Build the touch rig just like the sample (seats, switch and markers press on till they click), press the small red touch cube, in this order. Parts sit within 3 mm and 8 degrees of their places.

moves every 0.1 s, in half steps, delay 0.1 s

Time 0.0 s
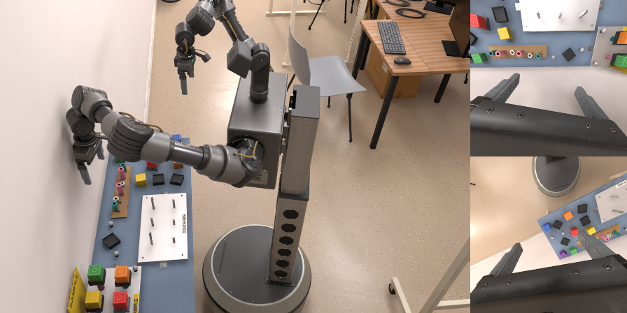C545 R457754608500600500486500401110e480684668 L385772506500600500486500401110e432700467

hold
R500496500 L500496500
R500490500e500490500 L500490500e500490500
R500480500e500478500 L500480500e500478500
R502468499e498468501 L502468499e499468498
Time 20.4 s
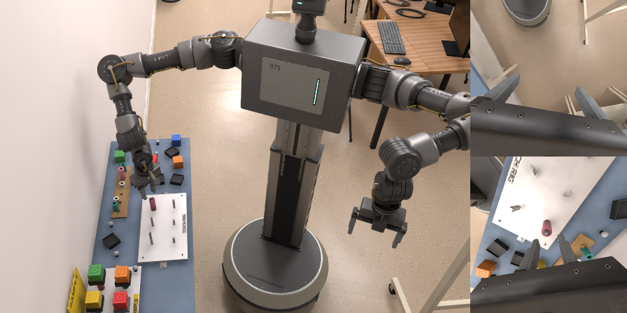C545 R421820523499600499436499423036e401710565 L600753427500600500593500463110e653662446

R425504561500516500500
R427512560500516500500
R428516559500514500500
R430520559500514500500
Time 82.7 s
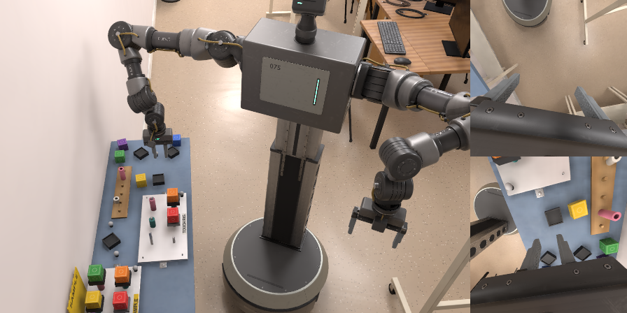C545 R428812567500600501401500488032e404701604 L600753427500600500593500463110e653662446

R464532598
R466538593
R467544590
R472550577
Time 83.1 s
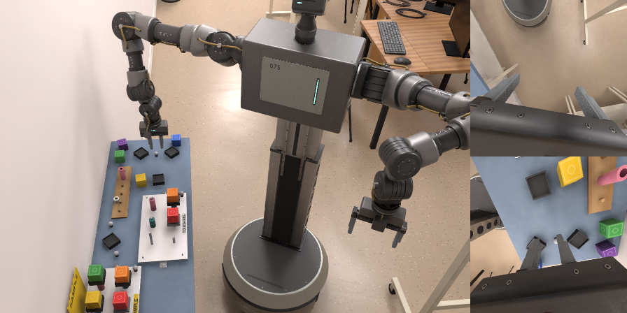C545 R422818585500600501401500488032e407694613 L599753427500600500593500463110e653662446

R480552558
R488546532
R495538513
R499526503
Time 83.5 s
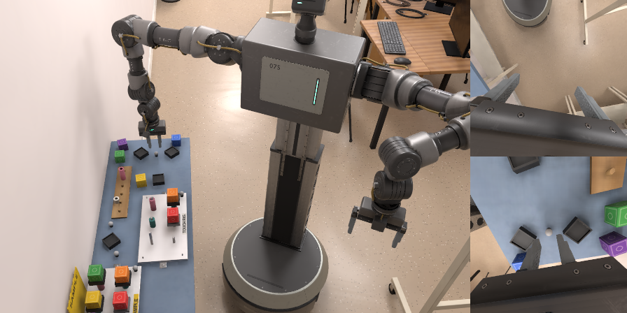C545 R417830598500600500401501488032e406698611 L599753427500600500593500463110e653662446

R502516499
hold
hold
R500500500
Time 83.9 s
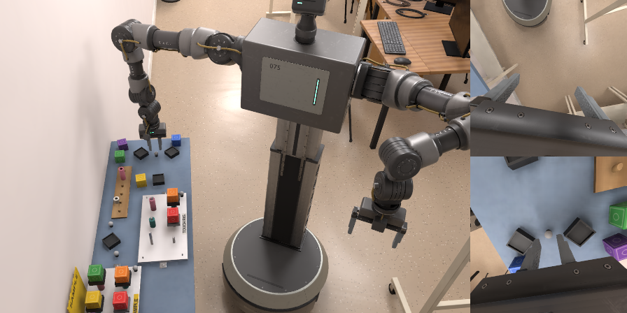C545 R417833598500600500401500488032e406702609 L599753427500600500593500463110e653662446

hold
hold
R500512496
R500526496
R501536497
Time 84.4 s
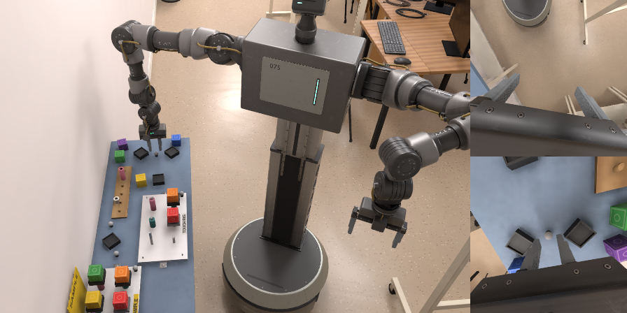C545 R417834598500600500401500488032e406702609 L600753427500600500593500463110e653662446

R500536500
R500528500
R500516500
R500506500
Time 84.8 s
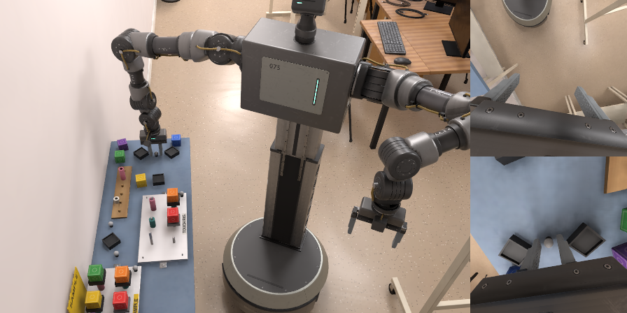C545 R417841598500600500401500488032e405709605 L599753427500600500593500463110e653662446

R500502500498498501500
hold
R500500500500500500468
hold
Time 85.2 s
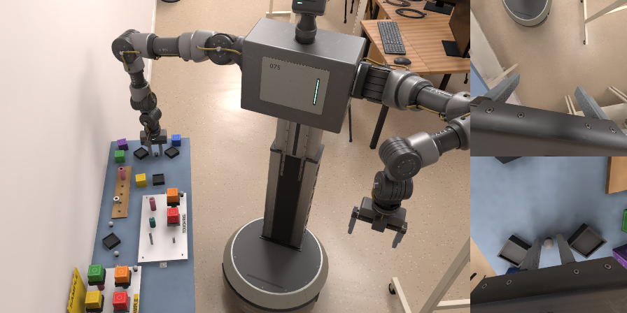C545 R417841598500600500401500487032e405710605 L600753427500600500593500463110e653662446

hold
hold
hold
hold
R499490498
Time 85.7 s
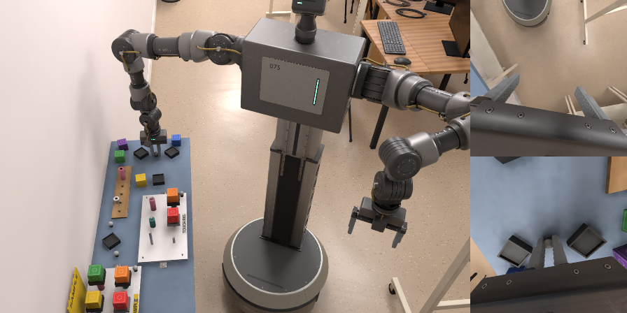C545 R417842598500600500401500488016e405710605 L599753427500600500593500463110e653662446

R499472494
R500458476
R502454451
R502456422
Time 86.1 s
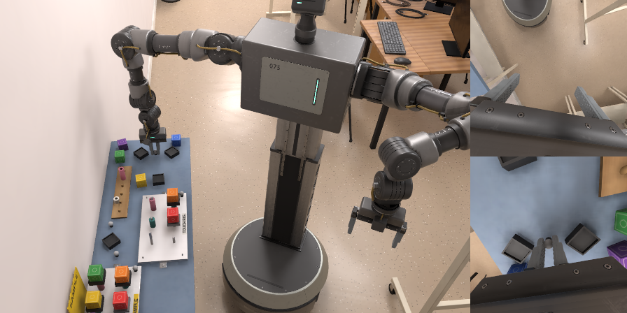C545 R417838596500600500401500488015e405706607 L599753427500600500593500463110e653662446

R500464405
R499474397
R498482391
R499486388e486524445
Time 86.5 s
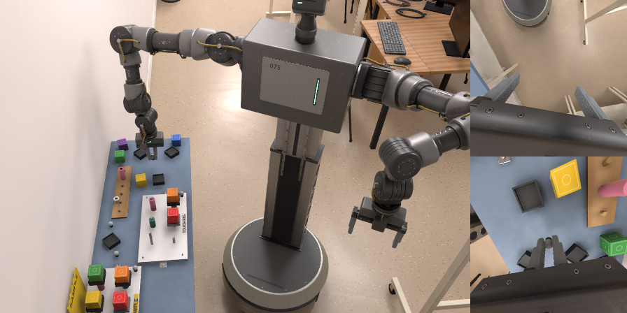C545 R417829577500600500401500488015e405704605 L600753427500600500593500463110e653662446

R500490390
R498496391
R502502394
R500506399
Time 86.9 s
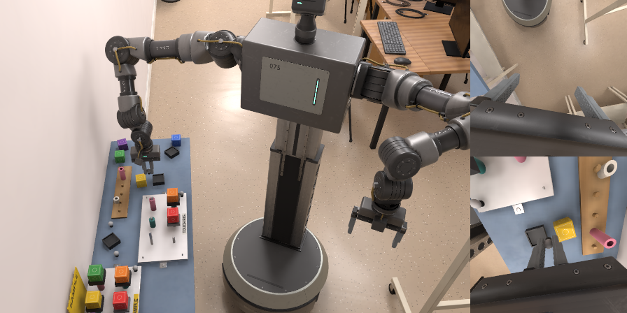C545 R417827554500600500401500488015e402710592 L599753427500600500593500463110e653662446

R500510410
R499518432
R500524458
R501524482
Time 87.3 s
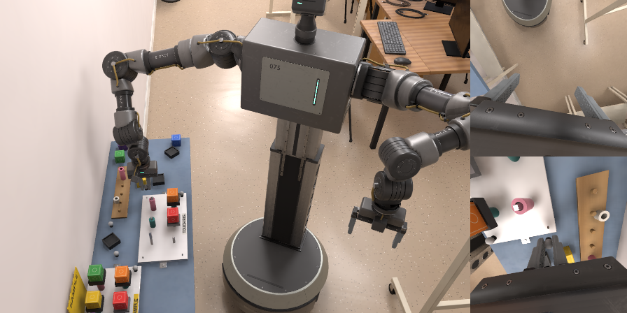C545 R416829535500600500401500488015e402716577 L599753427500600500593500463110e653662446

R500520496
R500514500
hold
R500504500
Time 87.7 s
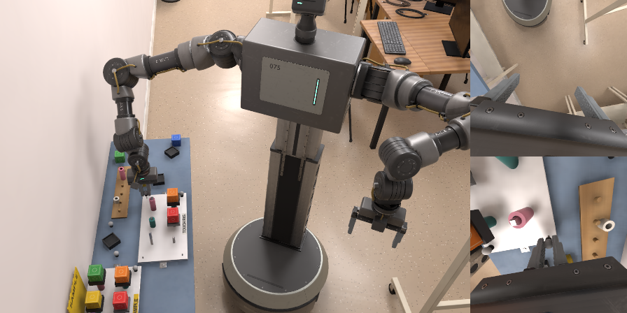C545 R416833533500600500401500488015e403720574 L599753427500600500593500463110e653662446

hold
hold
hold
R501504502
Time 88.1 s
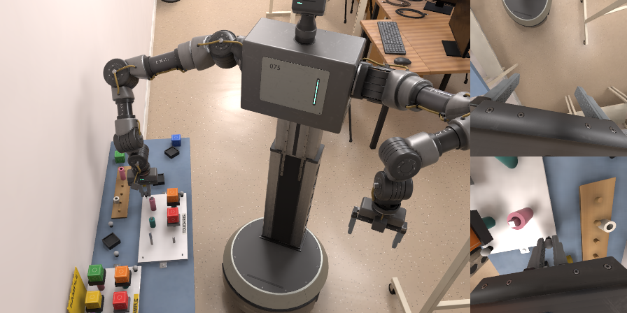C545 R416834532500600500401500488015e403720574 L599753427500600500593500463110e653662446

R499508503
R499510503
R500510500
R500510500
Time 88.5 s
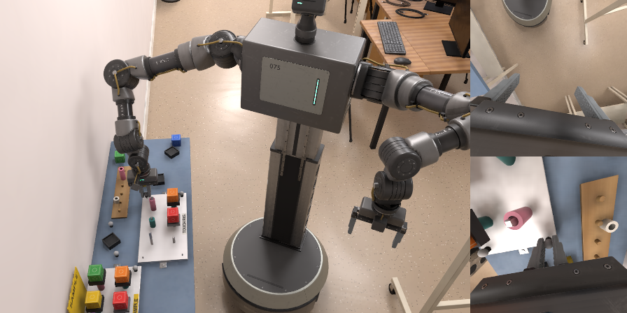C545 R416835533500600500401500488015e403721573 L599753427500600500593500463110e653662446

R500510500
R500510500
R500510500
R500508500
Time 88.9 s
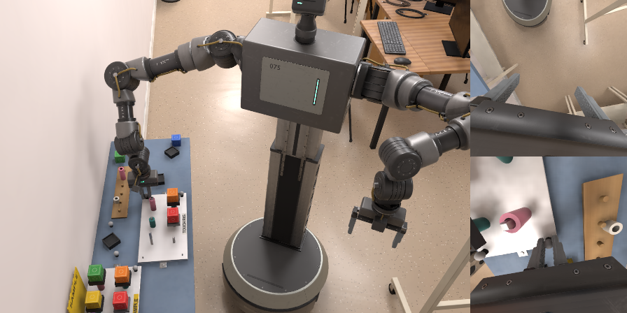C545 R416838533500600500401500488015e403722573 L599753427500600500593500463110e653662446

R500506500
hold
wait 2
R500502500
R501500502500502500514
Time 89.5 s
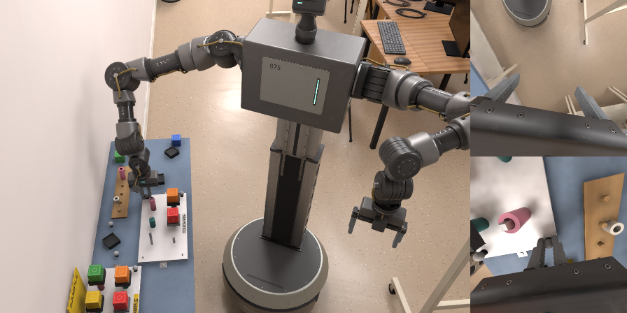C545 R416838533500600500401500488015e404722572 L600753427500600500593500463110e653662446

hold
hold
hold
R500496500
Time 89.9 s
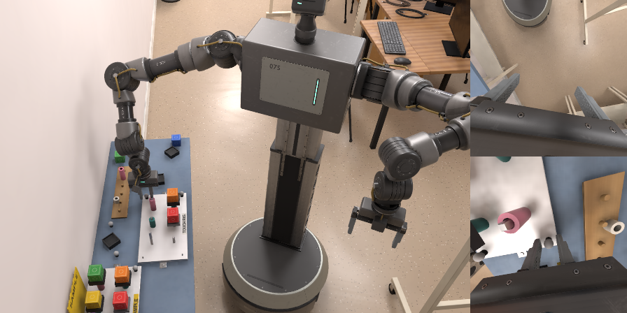C545 R416838533500600500401500488029e404722573 L599753427500600500593500463110e653662446

R500480500
R499462503
R494446520500506500500
R490442544500516500500
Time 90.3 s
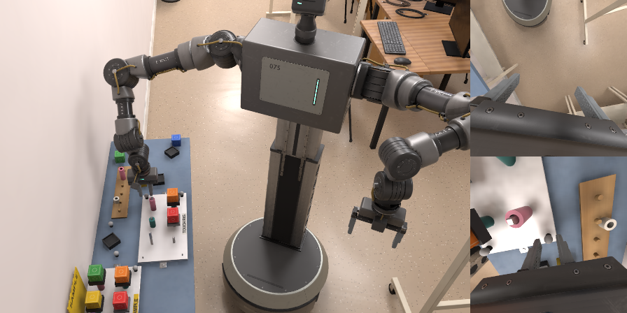C545 R416834533500600500401500488029e403720574 L599753427500600500593500463110e653662446

R484456571500526500500
R478474591500534500532
R474488602500538500500
R474496600500538500500
